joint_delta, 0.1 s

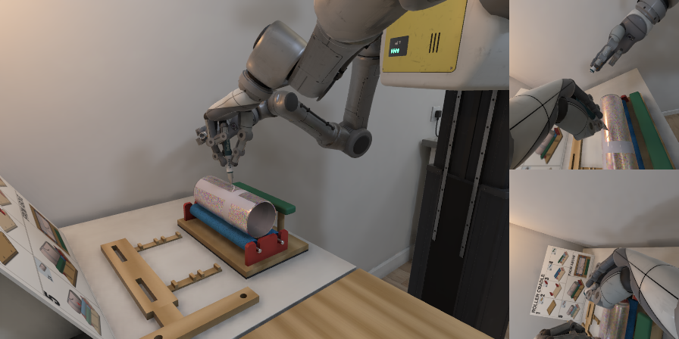R joints -8 16 -14 131 24 -50 108, 545 -162 210, 47 88 -5, 73 -42 -53, 3, tips 17 40 134, 26 59 135, 8 60 136, -11 46 60. L joints 73 42 -96 126 27 -57 73, 515 -24 182, 4 2 -100, -69 73 -2, 2, tips 17 -40 133, 26 -57 135, 6 -59 136, -11 -47 60. Torso joints 822. Base. Camera 633 617 351, -25 -93 -28, -97 26 1

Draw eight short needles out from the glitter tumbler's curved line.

R500500500500500500500497t495512495i499497499m498491495r500500500 L500498501498500500500498t501491497i498504498m500506497r500500500 B500500500
